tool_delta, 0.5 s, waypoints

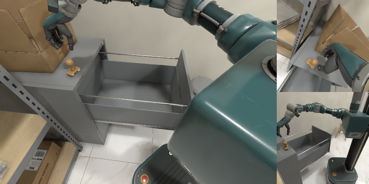R -291 262 460, -5 100 0, -99 -5 14, 39, tips 15 20 124, 21 74 126, 4 74 125, -12 75 122, -28 76 110. Camera 1113, 1 76 65, 100 -2 0

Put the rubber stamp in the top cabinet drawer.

R501506500500499500501t500500500i500500500m500500500r500500500l500499500
